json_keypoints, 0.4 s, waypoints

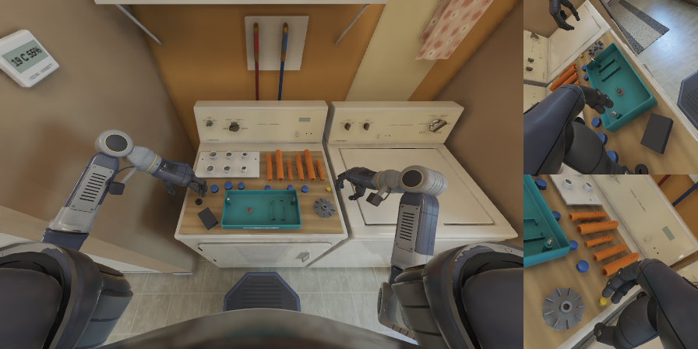R 415 -303 1076, 0 0 -100, 86 51 0, 34, tips 15 21 124, 24 70 126, 6 71 125, -10 40 67, -22 39 60. L 394 250 1110, 0 1 -100, 0 100 1, 89, tips 15 5 124, 24 -99 125, 6 -99 125, -10 -40 66, -21 -39 60. Base. Head 0 55. Camera 105 0 1627, 57 0 -82, 0 -100 0
{"right": {"points": [415.1, -303.0, 1195.7, 391.5, -317.2, 1075.8, 438.1, -289.6, 1075.6], "thumb": [15.1, 21.1, 124.5], "index": [24.0, 70.1, 125.5], "middle": [6.0, 70.5, 125.4], "ring": [-9.7, 39.8, 66.5], "little": [-21.6, 39.1, 60.1]}, "left": {"points": [393.9, 249.6, 1229.7, 393.9, 304.7, 1110.0, 393.5, 195.6, 1109.4], "thumb": [15.0, 5.2, 124.5], "index": [24.0, -99.0, 125.5], "middle": [5.9, -98.7, 125.3], "ring": [-9.8, -40.2, 66.2], "little": [-20.9, -39.1, 60.1]}, "base": [0.0, 0.0, 0.000], "head": [0.000, 0.959]}

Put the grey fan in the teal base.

{"right": {"points": [417.5, -274.8, 1149.4, 400.4, -291.5, 1029.3, 434.4, -257.5, 1029.4], "thumb": [15.2, 24.6, 124.8], "index": [23.8, 68.5, 125.4], "middle": [6.0, 69.0, 125.2], "ring": [-9.7, 40.4, 65.5], "little": [-21.0, 39.1, 59.1]}, "left": {"points": [376.3, 232.1, 1149.6, 406.8, 277.7, 1029.8, 345.4, 187.4, 1029.5], "thumb": [15.1, 4.9, 124.4], "index": [24.2, -98.5, 125.3], "middle": [5.9, -98.5, 125.8], "ring": [-9.9, -40.6, 66.4], "little": [-20.7, -39.1, 60.1]}, "base": [0.1, -0.1, 0.000], "head": [-0.002, 0.959]}
